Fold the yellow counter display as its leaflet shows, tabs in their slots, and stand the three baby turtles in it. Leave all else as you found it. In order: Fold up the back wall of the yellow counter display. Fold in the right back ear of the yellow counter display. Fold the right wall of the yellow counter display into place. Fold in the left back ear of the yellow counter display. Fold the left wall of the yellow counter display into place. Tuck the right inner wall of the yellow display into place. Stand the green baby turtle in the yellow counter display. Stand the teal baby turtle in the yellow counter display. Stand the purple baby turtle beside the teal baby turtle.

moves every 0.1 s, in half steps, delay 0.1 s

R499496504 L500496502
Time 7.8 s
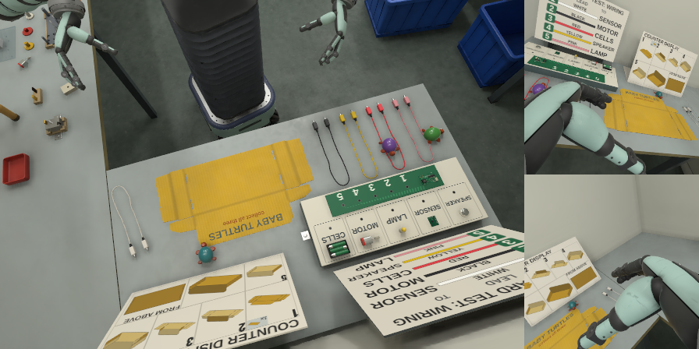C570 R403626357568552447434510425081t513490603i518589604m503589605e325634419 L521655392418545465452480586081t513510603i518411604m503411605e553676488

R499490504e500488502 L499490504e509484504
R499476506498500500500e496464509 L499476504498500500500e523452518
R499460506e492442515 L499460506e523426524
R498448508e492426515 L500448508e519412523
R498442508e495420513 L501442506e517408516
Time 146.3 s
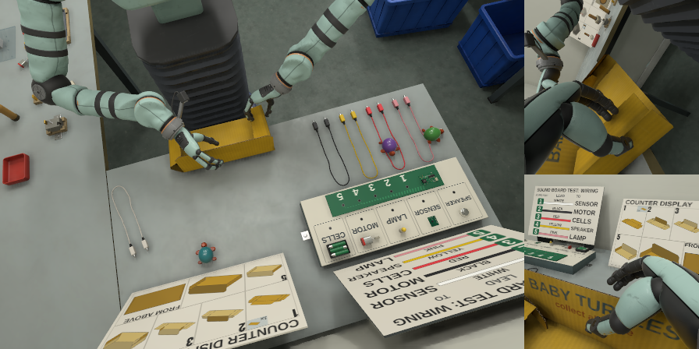C570 R456688333572570502523479405051t513507605i518570605m504571605e348663373 L484701370490595471596517522035t513485605i518437605m503437605e554612415

Rt501518498i500490499m500495499
Rt500503500i500496500m500495500
Rt500502500i500496500m500495500
Rt500505499i500496499
Rt500499500i501500500m500499500
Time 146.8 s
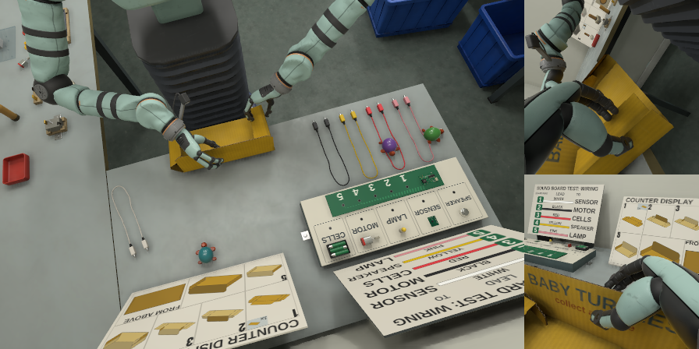C570 R456689333572569502523479405034t513517604i518562605m504564605e348664374 L484701370490595471596517522035t513485605i518437605m503437605e554612415

Ri500501500
R499496498
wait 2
R499498502
hold
R502498486t500505500i500496500m500495500e504492487
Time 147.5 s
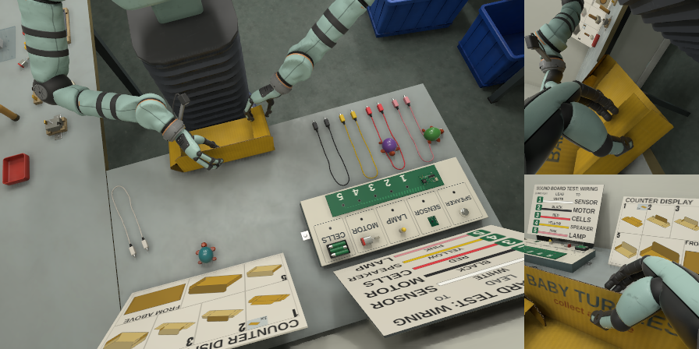C570 R456689332572570502523479405034t513516604i518562605m504563605e348664374 L484701370490595471596517522035t513485605i518437605m503437605e554612415

R507498460e513482470
R508496457t500505500i500496500m500495500e515482471
R505496476t499500500i500496500m500495500e509490484
Ri500496500m500495500e504496495
Ri500496500m500495500
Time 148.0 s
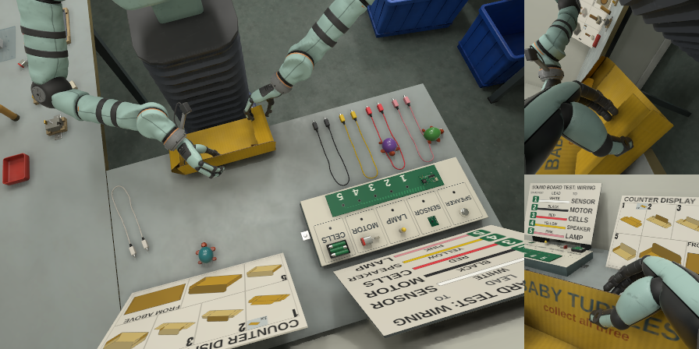C570 R458689326572569502523479405029t514516605i518558605m504557605e350661369 L485701370489595471596517522035t513485605i517438605m503437605e554612415

Ri500496500m500495500 L503504503498500506500i501500501
Ri500496500m500495500 L513502506494498521500
Ri500495500m500495500 L519500507491498531500
R499498504498500499500i500495500m500495500 L517498505490500535500
R498498506494500498500i500495500m500495500 L517498499491500537500
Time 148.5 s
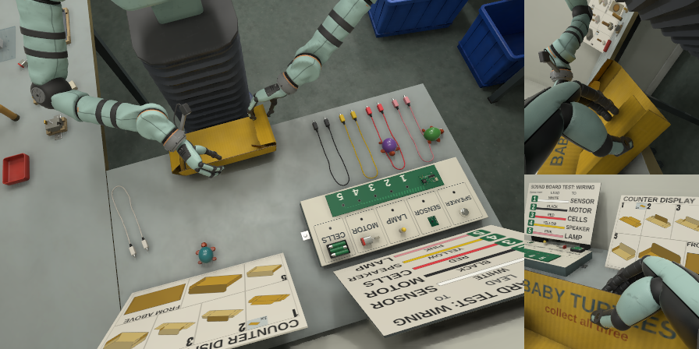C570 R458689325572570502523479405021t513517605i518551605m504549605e350661369 L486701370477592468593531522035t513485605i518437606m503437605e557616422

R498498508490500497500i500495500m500495500 L515498492491498537500
R496502507490500497500i500495500m500496500 L512498487490500535500i500500499
R496506505488500497500t500504500m500499500 L511500484490500535500i500499499
R496508505488500497500t501515497i500493497m500497498 L510500486490498535500
R498510506488500497500t500505500i500497500m500499500 L508500488491498533500
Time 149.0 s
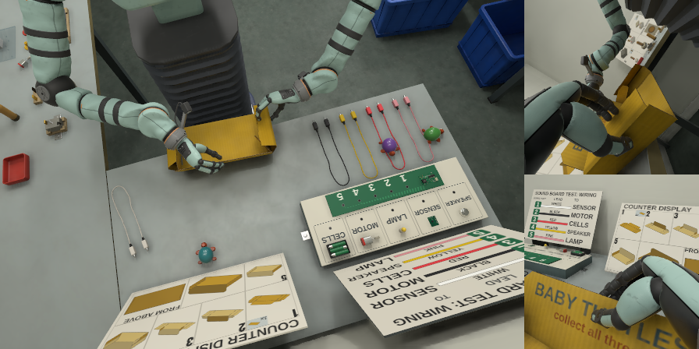C570 R458690326573568497522471407013t513518605i518544606m504543605e350664373 L490701367448576461577562518035t513485605i518437605m503437605e556627426

R498512506490500497500t500504500i500500501 L505500489491500531500
R496512505494500498500t501515496i499490495m500496498 L502500492492500529500
R497514503t502529487i498478487m501491494 L499498496493500525500
R499516502498502499500t503536479i497470480m501488492 L499498498493498523500
R499514502t502534481m501492495 L498500499495498517500
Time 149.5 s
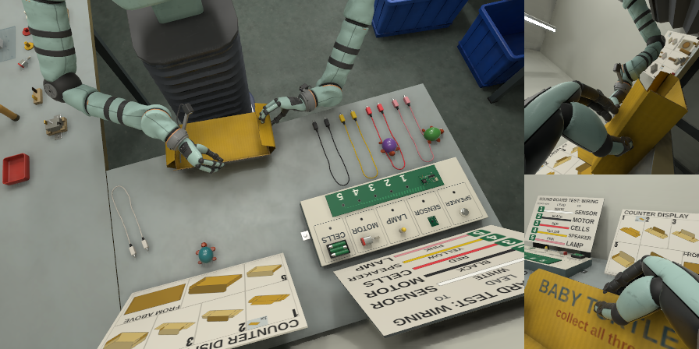C570 R457693327574566493522465409000t516528604i518544605m503537602e351668378 L491700364429555457556582512036t513485605i518436605m503437605e551638425

Rt501534480i497469481m501493496
Rt500533481m501492496
hold
Rt502534479i497471482
L508492502t499506499i500494500m500494500
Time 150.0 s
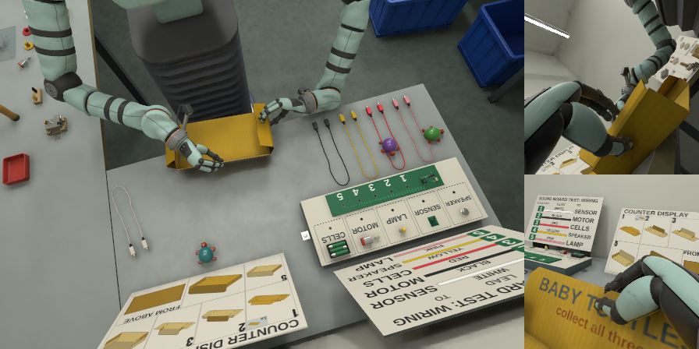C570 R457694327574566493522465409000t517530603i518543605m504534602e351668378 L490700364425548455549586511036t513485605i518436605m503437605e549642425

L526486505t499513499i500489500m500488500
R501510502 L533478507503498503500t500512500i500489500m500489500
L529468506509490507500t500507500
L519462506511482512500e523470523
L507456506515478515500e521470527
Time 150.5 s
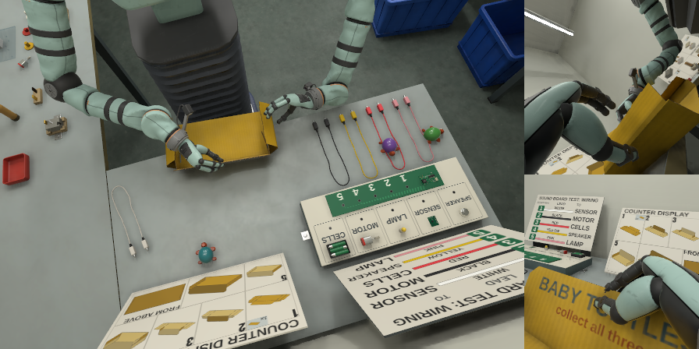C570 R457694327574567493522465409000t519531602i518543605m504534602e351668378 L496696365426548454547587516059t512497604i518425605m503425605e552638428

L499454504518476518500
L497454503520474518500
L495460505520472518500
L489468503518474518500
L483478501518474518500
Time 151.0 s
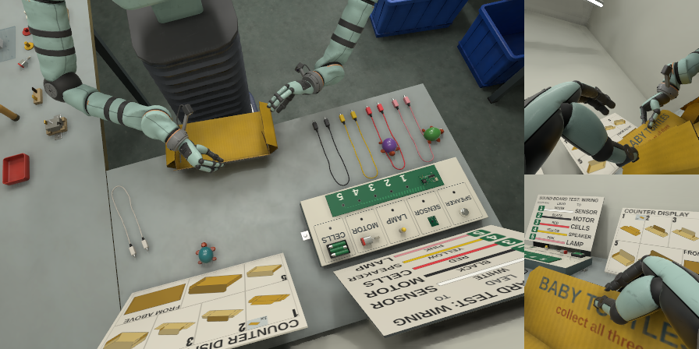C570 R457694327574567493522465409000t519531602i518543605m504534602e351668378 L497685366431546445527588540060t512497604i518424605m503425605e557630438

L477488500518474518500
L474496497518474518500
L472498496518474518500
L471498498518472516500
L471498498518472516500e491526510
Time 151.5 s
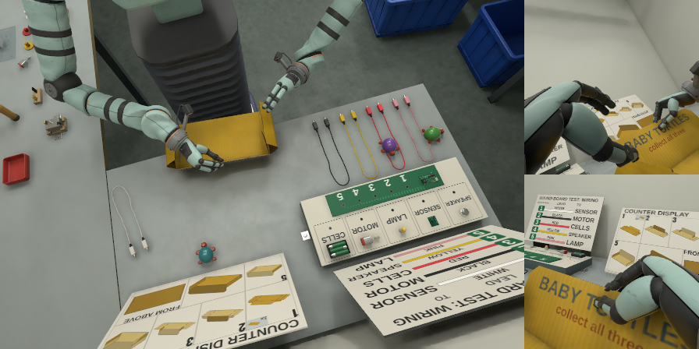C570 R457694327574567493522465409000t519531602i518543605m504534602e351668378 L491682365438546437500581559060t512497604i518424605m503425605e557633443

L473498499518474518500
R502508501498502499500 L472498496520474518500
L472496496520472516500
L474496497518472516500
L472498496518474516500
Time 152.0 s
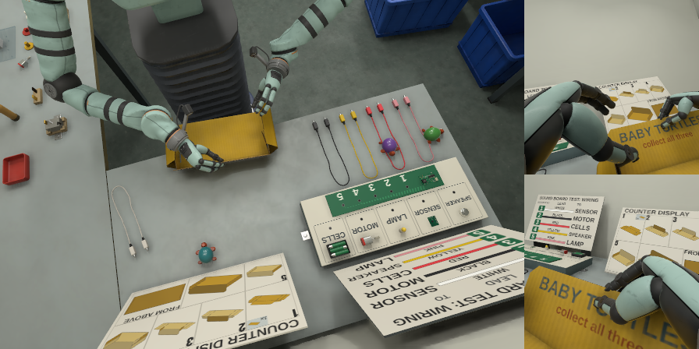C570 R457694327574567493523466409000t519531602i518543605m504534602e351668378 L483682364448549431471566569060t512497604i518424605m503425605e553642446

L472498496518474518500
L473502492518472518500
L474510488520472516500
L475516485520474516500
L477522479518474516500
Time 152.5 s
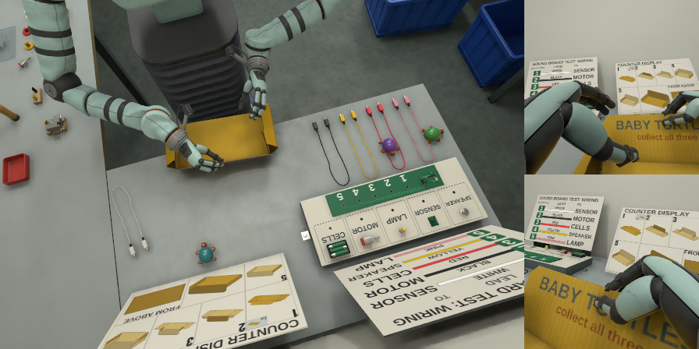C570 R457694327574567493523466409000t519531602i518543605m504534602e351668378 L476683362458555428444547568060t512497604i518424605m503425605e544655444

L477524477518474516500
L477526477520472518500
L477526477520472518500
L476526476518474516500
L480536476517476513500
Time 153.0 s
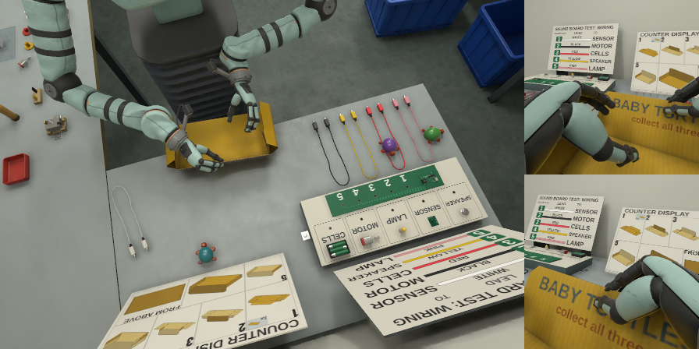C570 R457694327574566493523466409000t519531602i518543605m504534602e351668378 L470691356466562429421523557060t512497604i518424605m503425605e529668439

L486556475515480513500
L492564479510488509500e468512480
L498560485e483504487
L502546492e491502495
L502528499e494502498
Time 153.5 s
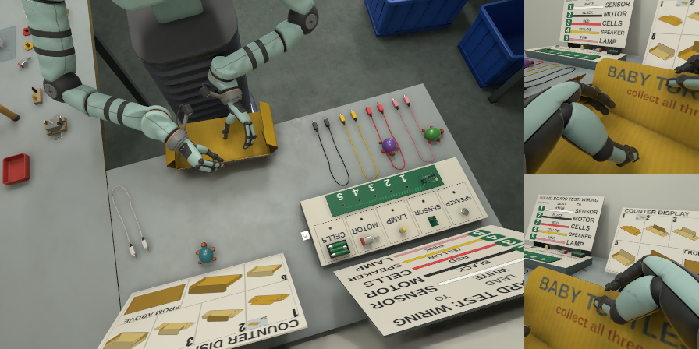C570 R457694327574566493523466409000t519531602i518543605m504534602e351668378 L467707350471566431412510547060t512497604i518424605m503425605e518673433

L502516501
hold
L501510498502498499500
L501510498t494500500m498500501
hold
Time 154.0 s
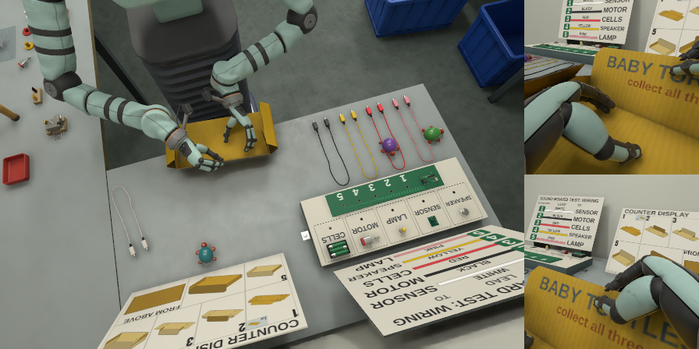C570 R457694327574566493522465409000t519531602i518542605m504534602e351668378 L467710350471566431412510547060t517497604i518424605m506424605e518673433

Rt499519492i498485493m500497498 L501512498t493501500m497501501
R502506499t499500500i500499500m500499500 L501514498t492501500
R502502499t500499500i500501500m500501500 L503516497t491501500
R502498499t500498500i499500499m500502500 Lt490502500m496502501
R504494495504500501500t500498500i499500499m500503500 L502516494t489502500
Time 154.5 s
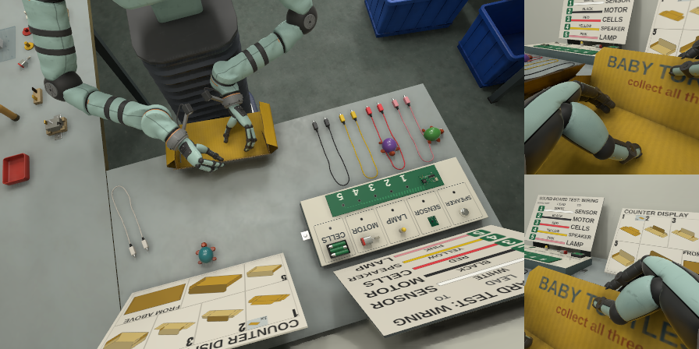C570 R457694327574566492522465409000t520529602i518545606m504535602e351668378 L467710350471566431412510547060t517496605i518424605m506424605e518674434

R503494490512500503500t499497500i499502499m500504500 L505516491502496499500t488501499
R502494484521500506500t497491501i500511500m499514502e497464451 L506516485502494499500t487501499m495501501
R503494476531498509500t495486501i500515500m500518502e499444431 L508518479502492499500t487500499
R501496473533498509500t495483501i500518500m500525502e501440432 L509518477502492499500t487498499m495498501
R501498475529498508500t496486501i500514500m500520501 L509520477502492499500t487495500m494495502
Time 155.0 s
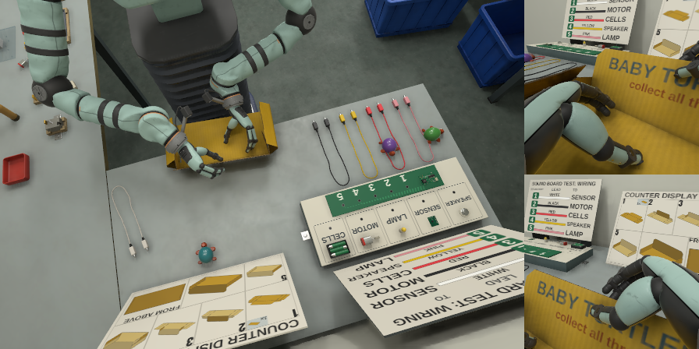C570 R458692325571570505524483404023t516518604i518557605m504551604e351661369 L468709348473566430411510544063t515502604i518424605m505429604e517674433

R502500480525498507500t498493501m500513501 L510520480502494499500t487493499m494494502
R503500482523498507500t499499500 L511520482502494499500t487492499m494493502
R503502482521498506500t499502500 L511520484502494499500t487491499m494492502
R502502484521498506500 L510520486502494499500t487490499m494491502
R502502484521498508500 L512520487502494499500t487490499
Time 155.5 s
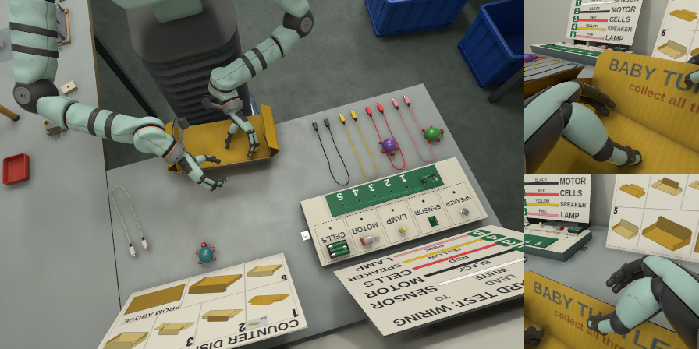C570 R457693321567571522526506404045t513510604i518568605m504568605e353649357 L469709344476566428409510539062t514501604i518424605m504427604e515674430

R504502485521498508500 L513520485502494499500m494492502
R504502485521498506500 L513520485t487491499
R505504483521498506500 L513520485502496499500
R504502487515500506500 L510520488504494499500t486492499m494495501
R502500492507500504500 L509520492t486493499
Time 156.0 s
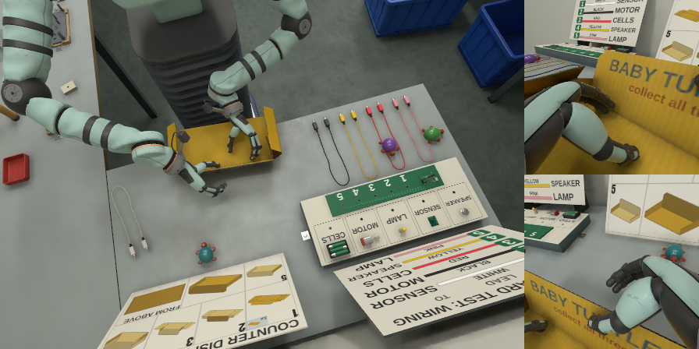C570 R458694318563568537526526407045t513510604i518568605m504568605e357638349 L471709342479566427407510536060t514496604i518424605m503422606e514674429

Lm494498501
L507520498502500501500t485496499
Lt485498498m495500501
Lt485499498m495501501
Lt484499498m495502501
Lt484500498m495503501
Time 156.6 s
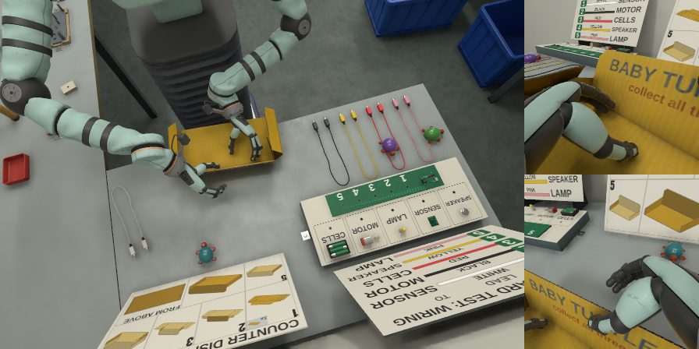C570 R457694317562568538526527407045t513510604i518568605m504568605e358637348 L471709341480565427407510535058t514493605i518424605m503420606e513674428

R507502498 Lt484500498m495503501
Lt484501497m495504500
Lt483501497
Lm496505500
Lt483501498
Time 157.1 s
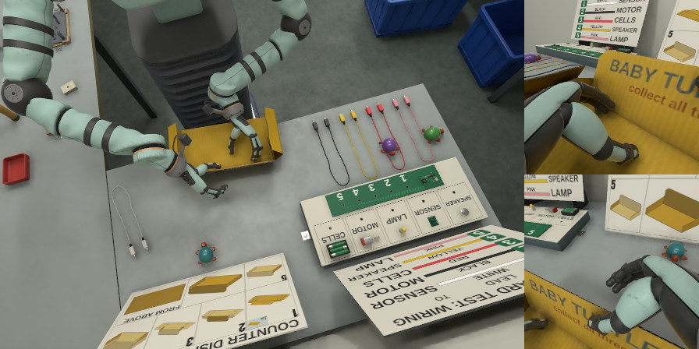C570 R458694317562568538526527407045t513510604i518568605m504568605e359637348 L471709341480565427407510535060t514495604i518424605m503422605e513674428

Rt500502500i500499500m500499500 Lm496505501
R491500508504506501500t500506500i500495500m500495500 L502514501t482501498m496506501
R477502521508516502500 L502506501
R475502522506516502500t500505500i500495500m500495500 L500494506t482502497m496506501
R482500518504512499500t500504500i500496500m500495500 L498478516
R492496514504508499500t500504500i500496500m500495500 L499476518t487502497m498504500
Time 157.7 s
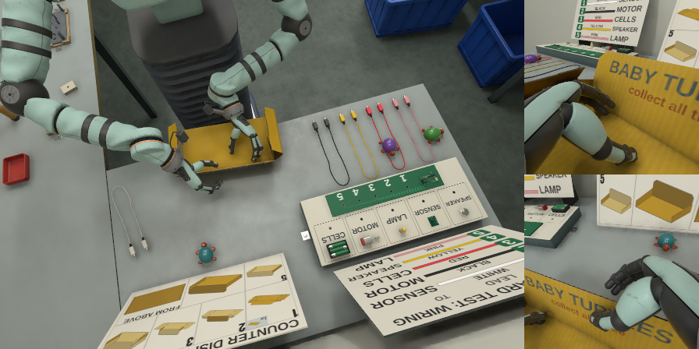C570 R454695320565568535518531407035t513516604i518563605m504563605e354639350 L471708341480566428407509534059t509496604i518424605m501425606e514674428

R497496510502502501500t500504500i500496500m500495500 L502484513499502498500t499501500m503498500
R499494504t500504500i500496500m500495500 L501492511t512500502m504497499
Rt500504500i500496500m500495500 L500496508500504500500t514499502m504497499
R503496497500496500500t500504500i500496500m500495500 L500496508t511499501
R509496492500492500500t499504500i500496500m500495500e516482488 L502496509500502500500
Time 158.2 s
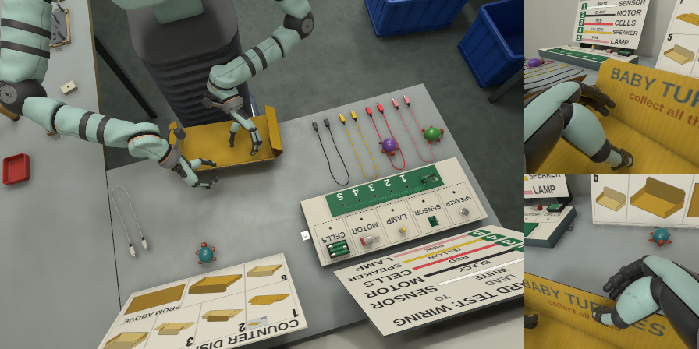C570 R453694322566567534515533407022t513521604i518557605m504555605e352640351 L471705344479567429407510536060t507497604i518424605m503425605e515674430

R512498489500490500500t499504500i500496500m500495500e521478483 L502498507500502500500
R515498485500488500500t500504500i500496500m500495500 L500498506500502500500
R515498485500488500500t500505500i500496500m500495500 L501498504
R512496487500490500500t500505500i500495500m500495500
R509496492498494501500t500505500i500495500m500495500
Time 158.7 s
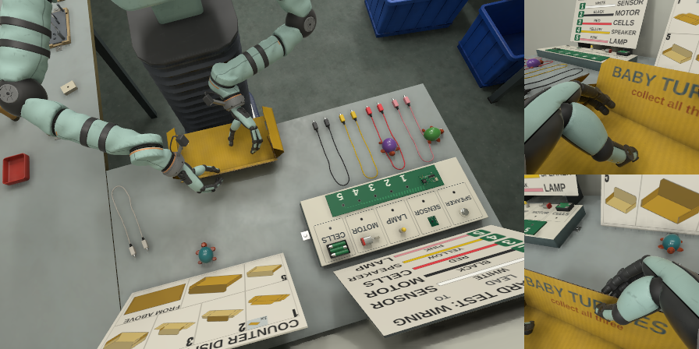C570 R456694318563567540524533409009t513527605i518551605m504548605e357635348 L472705345478567429408510538060t512497604i518424605m504425605e517674432

Rt500505500i500495500m500496500
R499498502500500500500t500505500i500495500
Rt500503499m500499499
Rt502518492i499489495m500493496
Rt504532482i498480488m501488493
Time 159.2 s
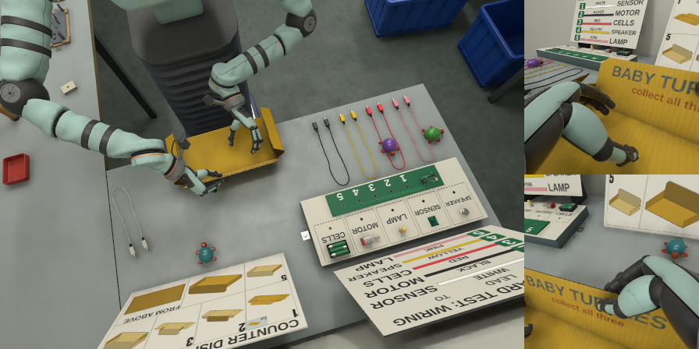C570 R457694317561567542526533409000t513532605i518545606m504543606e359634347 L472705345478567429408510538060t512497604i518424605m504425605e517674432

Rt506537475i498476484m501485491
R499496504
R498496506t506537475i498476484m503485491
R496496505
Ri498475484
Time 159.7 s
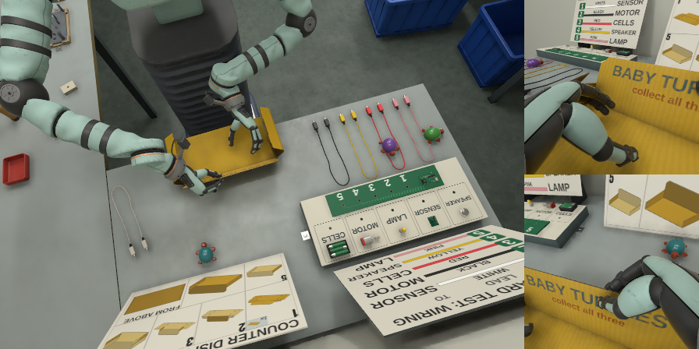C570 R457694317561567542526533409000t513535604i518543605m503542605e359634347 L472705345478567429408510538060t512497604i518424605m504425605e517674432

R499496504
hold
L501498504
L498510506
L494524507
L496526507e497500497
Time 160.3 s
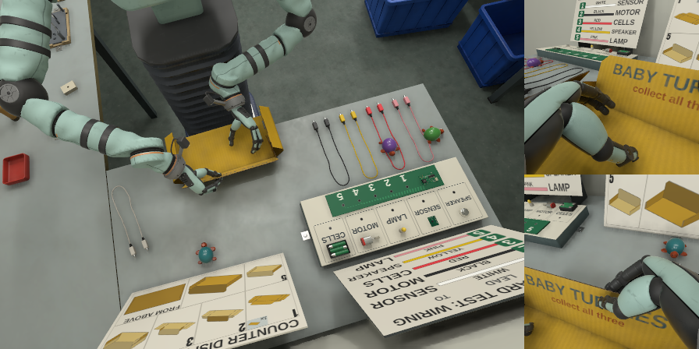C570 R457694317561567542526533409000t513535604i517543605m503542605e358634347 L471706346478567429408510538060t512497604i518424605m504425605e516674432

L498518506
R498496508492500498500 L499516502
R496494515481500494500 L499518502
R494494521475498493500 L500518500t495501500m498500501
R495494524474498490500 Lm496501501
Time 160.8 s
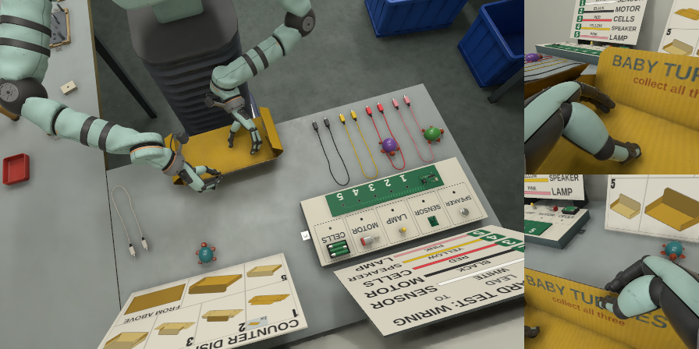C570 R456693319562569537527526407000t513535604i517543605m503542605e356636349 L471710347477566428408510538059t517495604i518424605m507423604e516674432

R495496524472500490500 Lt492503500
R495496524472500490500t505536476i498476485m502484490 Lt491503500m494502501
R495498524473500492500 Lt490504500
R496502522475500493500 Lt489504500m494502502
R498506516479500492500 Lt488504500m494502502
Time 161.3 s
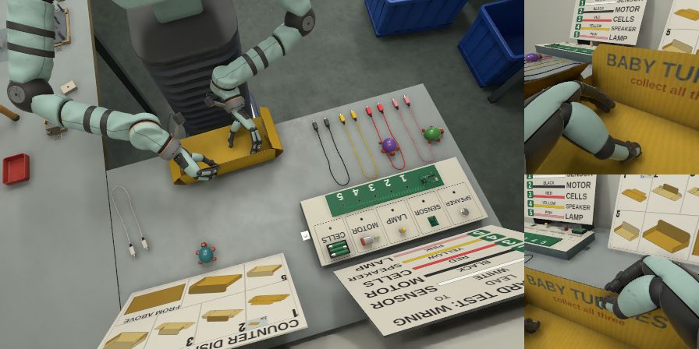C570 R455692325568571518528498404000t513535604i517543605m503542605e349650359 L471710347477566428408510538059t517495604i518424605m507423604e516674432

R499512512485500494500 Lt487504500
R500516508492500498500 Lt487505499m494502501
R501518504 Lt488507499m494501501
R501518504t505536475i498475484m502485491 Lt494498499i500504500m497502500
Lt497489499i499510500m498505499
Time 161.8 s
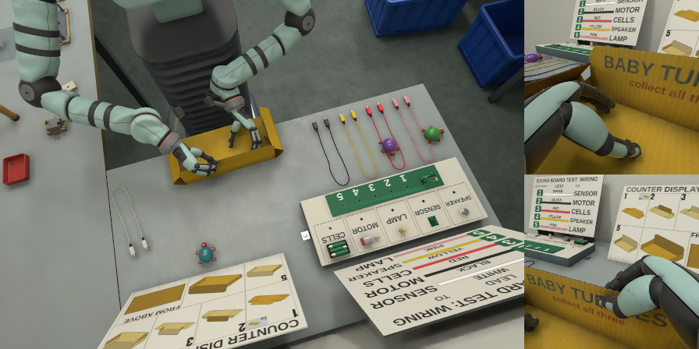C570 R454693327571570509528484405000t514536603i518544605m503543605e347657366 L471709347477566428408510538058t516495606i518424605m505424605e516674432

Lt497479497i499515499m498508499
Li500511500m497510500
Re502500499 Lt495489498i500503500m497508500
R502512501505500504500 L501506498t496503501i500494502m497504502
R503508497509500505500 L501494498t496520503i500483502m497496502
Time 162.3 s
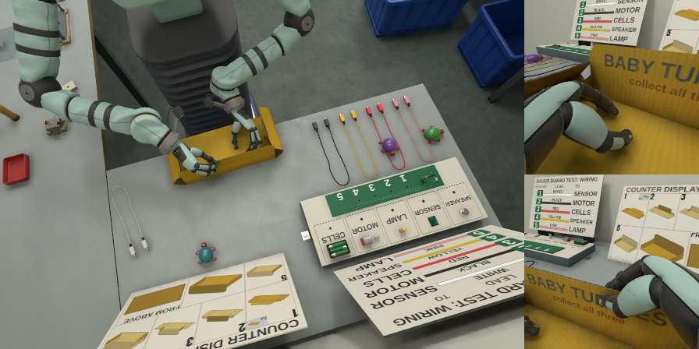C570 R454693327571570509528484405000t515537603i518544605m503543606e347657366 L471710347478566428408511538033t517477603i517438605m507424604e516674432

R507506490519500507500 L501486496506492500500t496530501i500479500m497488501
R509504484526500510500 L502482494509482498500t497530498i500481498m498486500
R510506480532500511500 L500484494513474498500t497522494i500488497
R509508477536500512500 L500488494516470494500t499508497
R506504479532500511500 L500492494515468492500t500501500m499499500
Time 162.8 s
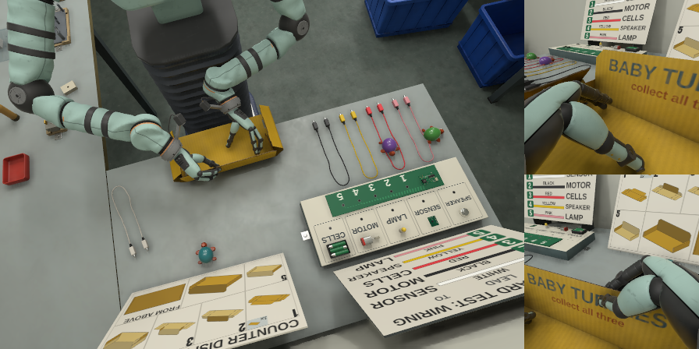C570 R455693323567571522528504404000t515536603i517545605m503542605e350647356 L471707345488571431404510527081t513510603i517413605m504411606e510676429

R504500480526500510500 L499492496515468492500
R502498486521500508500 L499492496517468492500
R502498494513500504500 L500494494516468494500
R502498499506500502500 L502494494514466494500
L502492494515468492500e441488466
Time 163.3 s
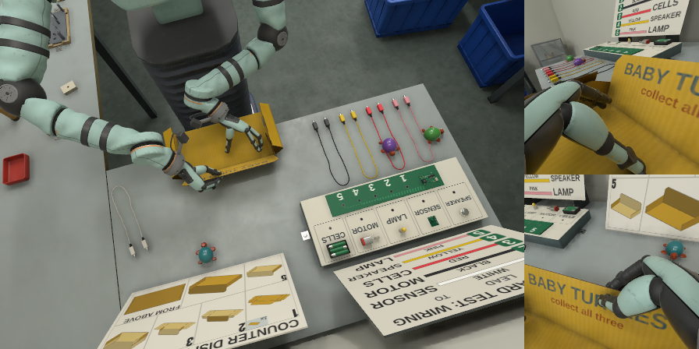C570 R456695319562568539527528408000t515536603i517545605m503542605e357635348 L472706343513581442401515499081t513510603i517412605m503410605e494677422

R499498502499500502500 L505494497514472494500e459486468
L514496502510478495500e482488474
L524496505505488497500e498498493
L529496508
L530496513
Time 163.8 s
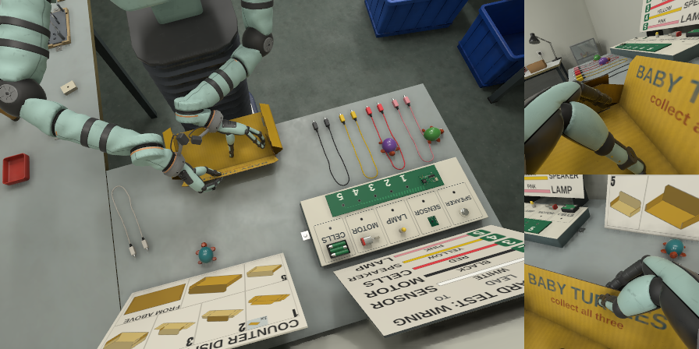C570 R456695318562568539527528408000t515536603i517545605m503542605e357634347 L476706343529585456405521478081t513511603i517412605m503410605e485675416

L530496513
L530498511
L530498511
L521498508
Ri498473483m501487492 L509498505
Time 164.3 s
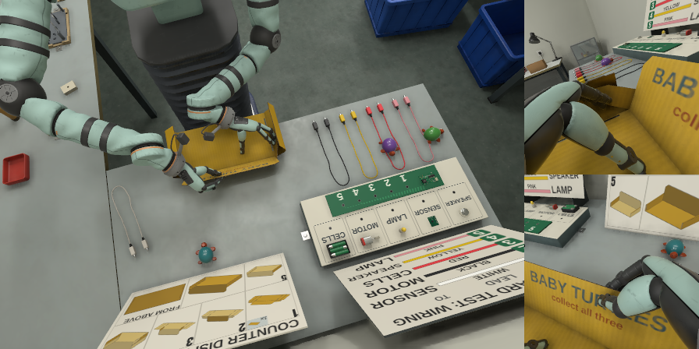C570 R456695319562568539527528408000t515536603i517545605m503542605e357634347 L484706345528585456405521479081t513511603i517412605m503410606e491676420

L486498498
L463498491
L451496488498502499500
L453496491498506501500e479490477
L468498497493514504500
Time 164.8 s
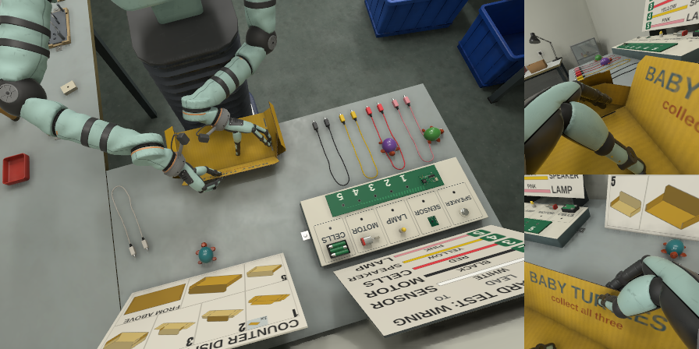C570 R456695319562568539527528408000t516536603i517544605m504542605e357634347 L478706344529585456405521479081t513511603i517412605m503410606e486676418

L484498506486522506500
L490498512483526508500
L492500512485528508500
L490500512485528508500
L490500512483528508500
